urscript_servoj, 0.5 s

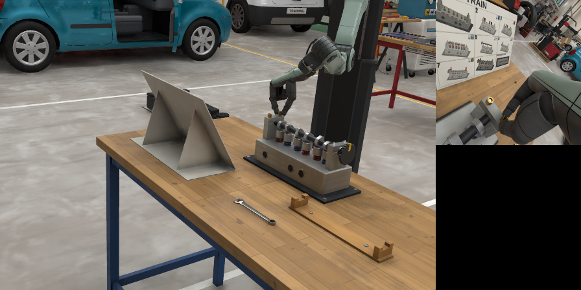R joints 10 32 77 -40 -111 85, 633 -221 1045, 0 -1 -100, -33 -94 1, 0, tips 19 42 148, 22 68 150, 8 54 75, -13 52 67. Torso joints 801. Base. Camera 2388 -58 1549, -92 -20 -35, -23 97 7
servoj([0.1668, 0.5654, 1.3526, -0.6984, -1.9454, 1.4914])
rq_move(255)
set_thumb([0.019, 0.042, 0.148])
set_index([0.022, 0.068, 0.150])
set_middle([0.008, 0.054, 0.075])
set_ring([-0.013, 0.052, 0.067])
set_torso([0.801])
set_base([0.000, 0.000, 0.0000])

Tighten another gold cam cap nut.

servoj([0.1680, 0.5694, 1.3501, -0.6939, -1.9474, 1.4851])
rq_move(249)
set_thumb([0.019, 0.040, 0.148])
set_index([0.022, 0.069, 0.150])
set_middle([0.008, 0.053, 0.075])
set_base([0.000, 0.000, 0.0005])
